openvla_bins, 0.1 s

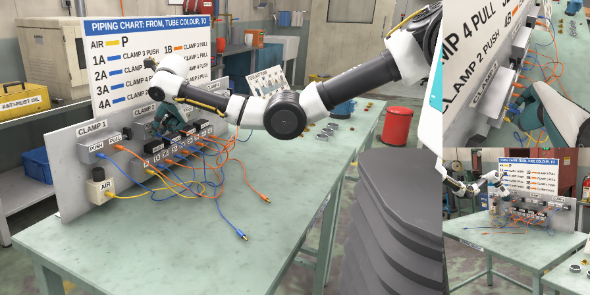R -191 -44 1022, -55 79 27, 49 4 87, 0, tips 15 37 124, 16 58 125, 7 45 63, -10 43 56, -22 42 51. Base. Camera 528, 1 -92 -38

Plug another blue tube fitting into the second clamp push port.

128 128 128 128 128 128 0 128 128 128 128 127 128 128 128 128 128 128 128 128 128 128 128 128 128
